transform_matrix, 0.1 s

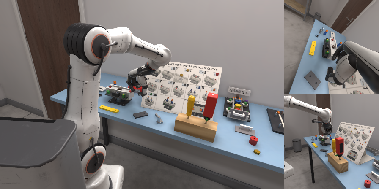R 548 -127 929, 4 3 -100, 69 72 5, 18, tips 24 39 154, 25 94 157, 9 62 106, -14 57 94, -30 55 84. Base. Camera -353 -218 1391, 89 6 -46, 8 -100 2
matrix: -0.722 0.691 0.040 0.548 0.692 0.722 0.026 -0.127 -0.011 0.046 -0.999 0.929; gripper: 0.018; thumb: 0.024 0.039 0.154; index: 0.025 0.094 0.157; middle: 0.009 0.062 0.106; ring: -0.014 0.057 0.094; little: -0.030 0.055 0.084
base: 0.000 0.000 0.000

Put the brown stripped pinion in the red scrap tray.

matrix: -0.801 0.597 0.037 0.581 0.598 0.800 0.042 -0.088 -0.004 0.056 -0.998 0.934
